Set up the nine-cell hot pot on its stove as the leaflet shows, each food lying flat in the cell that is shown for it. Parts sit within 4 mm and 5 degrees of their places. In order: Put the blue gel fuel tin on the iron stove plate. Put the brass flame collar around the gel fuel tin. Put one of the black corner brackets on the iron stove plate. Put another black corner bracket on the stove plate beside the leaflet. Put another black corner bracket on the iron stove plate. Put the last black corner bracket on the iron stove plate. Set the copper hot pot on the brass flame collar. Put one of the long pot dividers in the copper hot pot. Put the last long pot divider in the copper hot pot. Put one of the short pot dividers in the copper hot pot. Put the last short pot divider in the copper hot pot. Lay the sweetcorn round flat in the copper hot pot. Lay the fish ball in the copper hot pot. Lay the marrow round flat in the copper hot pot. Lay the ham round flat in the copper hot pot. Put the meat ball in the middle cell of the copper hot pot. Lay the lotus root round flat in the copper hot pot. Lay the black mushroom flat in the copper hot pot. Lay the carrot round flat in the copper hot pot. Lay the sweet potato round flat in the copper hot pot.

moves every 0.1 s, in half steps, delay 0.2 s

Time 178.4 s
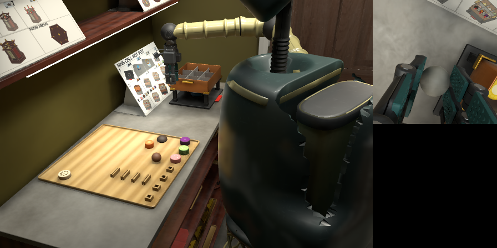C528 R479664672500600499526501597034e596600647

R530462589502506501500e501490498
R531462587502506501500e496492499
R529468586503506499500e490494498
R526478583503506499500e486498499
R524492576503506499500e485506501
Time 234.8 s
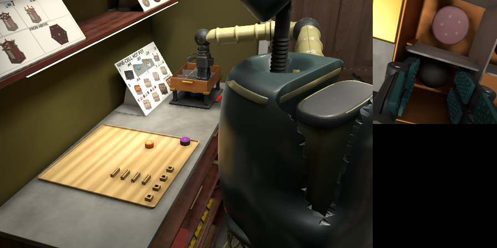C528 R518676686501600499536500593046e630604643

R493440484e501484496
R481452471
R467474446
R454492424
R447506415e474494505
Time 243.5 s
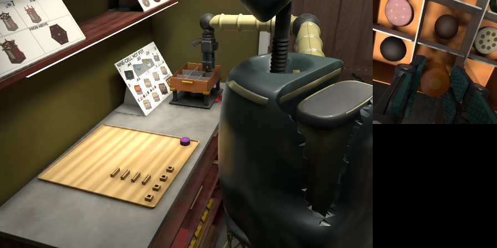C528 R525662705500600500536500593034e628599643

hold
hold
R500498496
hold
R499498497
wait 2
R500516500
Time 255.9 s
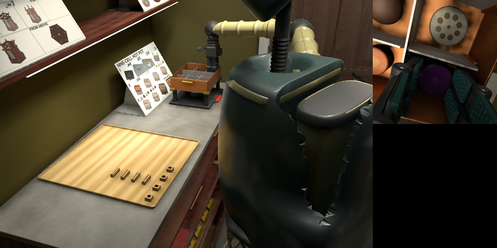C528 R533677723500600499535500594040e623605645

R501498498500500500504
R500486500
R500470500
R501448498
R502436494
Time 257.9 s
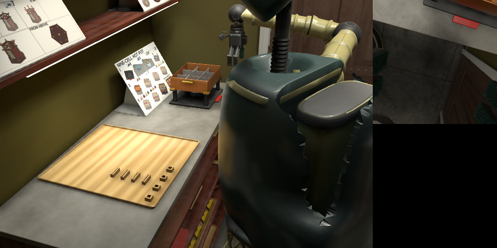C528 R558647672500600501535499594112e667606627

R500498494
hold
hold
hold
hold
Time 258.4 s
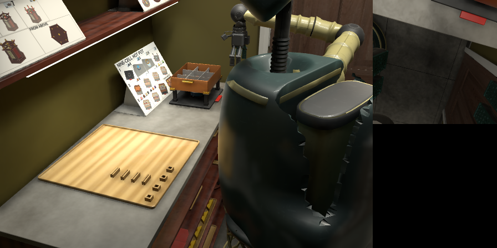C528 R560646669500600500536500593112e670608625

hold
hold
hold
hold
hold
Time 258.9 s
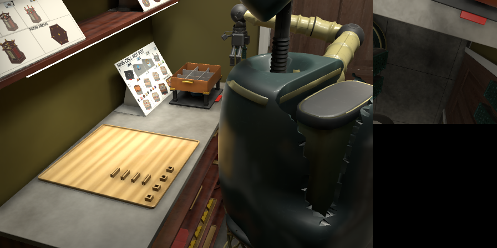C528 R560646669500600500535500593112e670608625

hold
hold
hold
hold
hold
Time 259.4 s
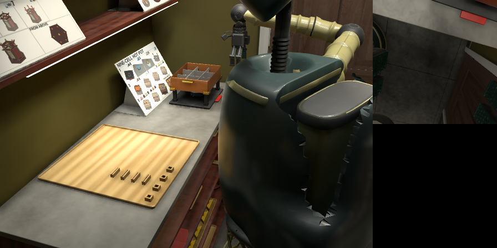C528 R560646669500600500535500593112e670608625

done
